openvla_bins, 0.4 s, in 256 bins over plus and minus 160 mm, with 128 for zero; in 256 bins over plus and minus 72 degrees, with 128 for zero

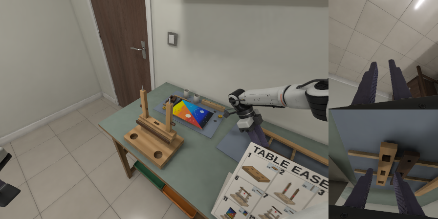R 451 172 613, 48 87 7, 72 -44 53, 43. L -397 212 317, -43 60 67, -3 74 -68, 24. Base. Head -20 40. Camera 1379, 0 -77 -64

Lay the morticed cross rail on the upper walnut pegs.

132 133 128 128 128 127 85 128 128 128 128 128 128 47 128 128 128 128 128
